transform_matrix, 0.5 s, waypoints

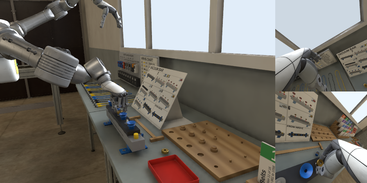R 499 -418 96, 1 0 -100, 47 -88 0, 12, tips 15 31 134, 16 69 136, 7 49 68, -11 47 60. L 674 -30 506, 0 0 -100, -100 0 0, 104, tips 9 10 133, 25 -112 135, 6 -113 135, -11 -113 131. Camera 86 -1242 415, 51 82 -24, 84 -54 -5
right matrix: 0.880 0.474 0.009 0.499 0.474 -0.880 0.005 -0.418 0.010 0.000 -1.000 0.096; gripper: 0.012; thumb: 0.015 0.031 0.134; index: 0.016 0.069 0.136; middle: 0.007 0.049 0.068; ring: -0.011 0.047 0.060
left matrix: 0.000 -1.000 -0.002 0.674 -1.000 0.000 0.002 -0.030 -0.002 0.002 -1.000 0.506; gripper: 0.104; thumb: 0.009 0.010 0.133; index: 0.025 -0.112 0.135; middle: 0.006 -0.113 0.135; ring: -0.011 -0.113 0.131

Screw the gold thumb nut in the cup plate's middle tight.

right matrix: 0.878 0.478 0.001 0.498 0.478 -0.878 0.004 -0.416 0.003 -0.003 -1.000 0.097; gripper: 0.016; thumb: 0.015 0.027 0.134; index: 0.016 0.073 0.135
left matrix: 0.000 -1.000 -0.001 0.674 -1.000 0.000 0.001 -0.029 -0.001 0.001 -1.000 0.506
